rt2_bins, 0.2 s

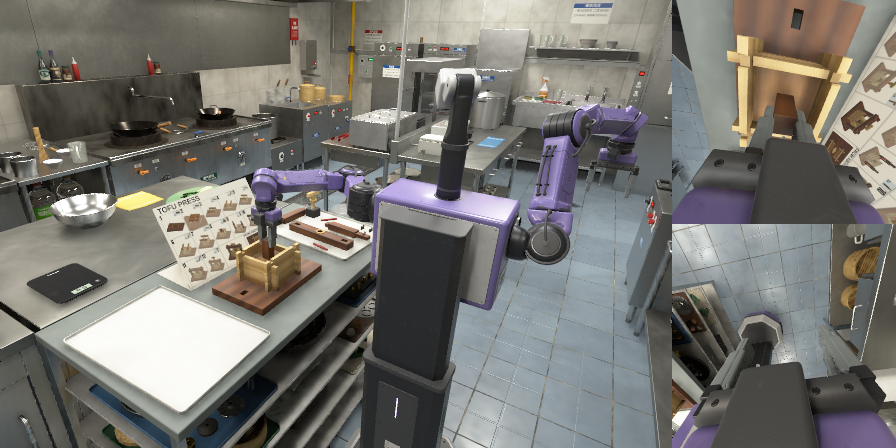R 528 -363 378, 0 0 -100, 0 -100 0, 94. L -3 567 162, 0 0 -100, 1 100 0, 29. Base. Camera -963 -268 805, 78 46 -42, 52 -86 2

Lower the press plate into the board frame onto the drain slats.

0 128 128 128 128 128 128 0 128 128 126 128 128 128 255 128 128 128
